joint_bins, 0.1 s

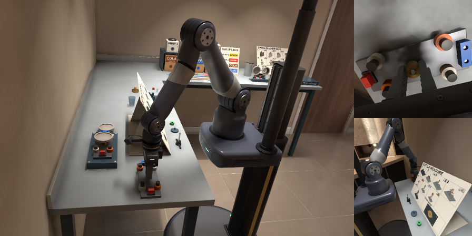R joints -25 49 99 0 32 25, 434 171 35, 0 0 -100, 0 -100 0, 23. Torso joints 593. Base. Camera 554 989 676, -22 -88 -43, -98 19 11

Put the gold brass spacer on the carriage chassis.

128 129 127 128 127 128 1 128 128 128 128
